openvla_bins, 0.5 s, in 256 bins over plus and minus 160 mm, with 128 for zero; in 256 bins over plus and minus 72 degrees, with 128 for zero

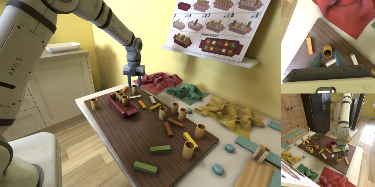R -35 -43 742, -1 86 50, 98 10 -15, 43. Camera 404, 1 -86 -51

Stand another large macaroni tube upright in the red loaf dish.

128 128 128 128 128 128 63
